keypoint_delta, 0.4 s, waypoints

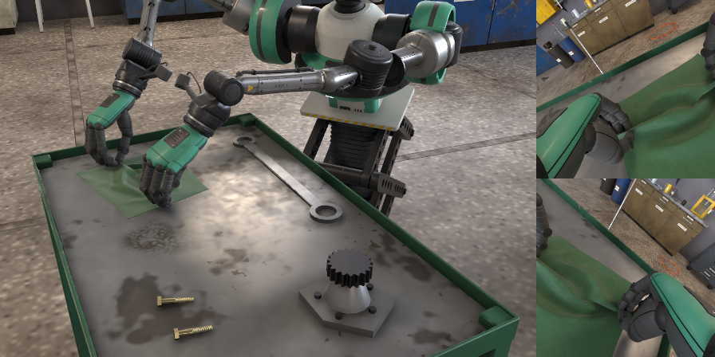R -313 503 1005, 7 99 -15, -72 -6 -69, 2, tips 16 42 120, 21 57 123, 5 61 123, -13 62 121, -27 63 109. L -192 503 870, -12 99 7, 77 5 64, 4, tips 17 -41 120, 21 -58 122, 4 -62 123, -12 -63 122, -28 -64 110. Camera 1357, 0 48 88, 100 1 0

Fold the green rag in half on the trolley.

R499505499510499511496499497t499491504i500502501m500500500r500494501l500496500 L499505499522501520482500485t498517505i500490503m500489504r500493500l500494500
